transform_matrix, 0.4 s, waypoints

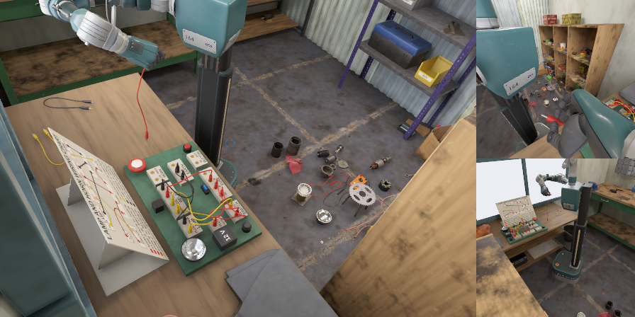R 299 -49 1130, -60 -17 -79, -27 96 0, 0, tips 19 35 106, 20 56 108, 7 45 63, -10 43 56, -22 42 50. Base. Camera 1112 546 1791, -64 -19 -74, -43 89 14
matrix: -0.756 -0.273 -0.595 0.299 -0.216 0.962 -0.166 -0.049 0.618 0.003 -0.786 1.130; gripper: 0.000; thumb: 0.019 0.035 0.106; index: 0.020 0.056 0.108; middle: 0.007 0.045 0.063; ring: -0.010 0.043 0.056; little: -0.022 0.042 0.050
base: 0.000 0.000 0.000

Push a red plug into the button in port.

matrix: -0.759 -0.272 -0.592 0.298 -0.216 0.962 -0.165 -0.047 0.614 0.003 -0.789 1.120; thumb: 0.020 0.043 0.102; index: 0.020 0.049 0.104; middle: 0.007 0.044 0.063; ring: -0.011 0.043 0.056
base: 0.000 0.000 0.001
